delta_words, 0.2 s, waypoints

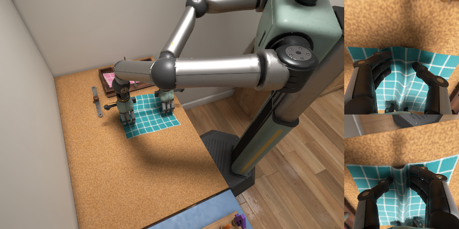R 23 883 692, 0 100 -1, 35 -1 -94, 36, tips 0 -28 145, 23 26 147, 0 26 146, -23 26 147. L -170 885 616, 1 100 0, -34 1 94, 47, tips 0 33 145, 23 -31 147, 0 -31 147, -23 -32 147. Base. Camera 903, 6 81 59, 100 -7 0

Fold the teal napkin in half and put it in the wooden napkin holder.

R down 1 open 1t500500500i500499500m500499500r500500499 L left 1 away 3 tipaway 0 open 1t500500500i500498500m500500500r500500500 B500500500
